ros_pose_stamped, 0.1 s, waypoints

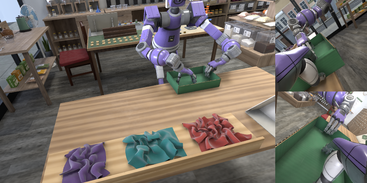R 564 -66 16, 0 3 -100, -4 100 3, 96, tips 16 -10 122, 21 106 124, 4 106 126, -12 107 121. L 525 127 23, 1 -24 -97, -4 97 -24, 3, tips 15 -41 121, 19 -58 124, 4 -59 124, -12 -60 121. Base. Camera 1519 -514 658, -82 9 -57, 16 98 -7
right_pose: {position: {x: 0.5641, y: -0.0657, z: 0.0155}, orientation: {x: -0.020, y: 1.000, z: 0.015, w: 0.002}}
right_gripper: {position: 0.0960}
right_thumb: {thumb_x: 0.0160, thumb_y: -0.0098, thumb_z: 0.1225}
right_index: {index_x: 0.0213, index_y: 0.1056, index_z: 0.1242}
right_middle: {middle_x: 0.0039, middle_y: 0.1057, middle_z: 0.1256}
right_ring: {ring_x: -0.0124, ring_y: 0.1070, ring_z: 0.1215}
left_pose: {position: {x: 0.5254, y: 0.1275, z: 0.0235}, orientation: {x: -0.021, y: 0.993, z: -0.120, w: 0.001}}
left_gripper: {position: 0.0031}
left_thumb: {thumb_x: 0.0152, thumb_y: -0.0406, thumb_z: 0.1212}
left_index: {index_x: 0.0191, index_y: -0.0583, index_z: 0.1241}
left_middle: {middle_x: 0.0036, middle_y: -0.0592, middle_z: 0.1238}
left_ring: {ring_x: -0.0123, ring_y: -0.0598, ring_z: 0.1209}
base: {forward: 0.0000, left: 0.0000, turn_left: 0.000}

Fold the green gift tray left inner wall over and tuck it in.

right_pose: {position: {x: 0.5631, y: -0.0672, z: 0.0070}, orientation: {x: -0.023, y: 1.000, z: 0.007, w: -0.001}}
right_thumb: {thumb_x: 0.0171, thumb_y: -0.0063, thumb_z: 0.1232}
right_index: {index_x: 0.0213, index_y: 0.1047, index_z: 0.1244}
right_middle: {middle_x: 0.0029, middle_y: 0.1047, middle_z: 0.1256}
right_ring: {ring_x: -0.0123, ring_y: 0.1065, ring_z: 0.1213}
left_pose: {position: {x: 0.5274, y: 0.1262, z: 0.0252}, orientation: {x: -0.022, y: 0.993, z: -0.118, w: 0.001}}
left_gripper: {position: 0.0000}
left_thumb: {thumb_x: 0.0199, thumb_y: -0.0707, thumb_z: 0.1038}
left_index: {index_x: 0.0200, index_y: -0.0384, index_z: 0.1141}
left_middle: {middle_x: 0.0043, middle_y: -0.0505, middle_z: 0.1197}
left_ring: {ring_x: -0.0119, ring_y: -0.0547, ring_z: 0.1189}
base: {forward: 0.0006, left: 0.0000, turn_left: 0.000}
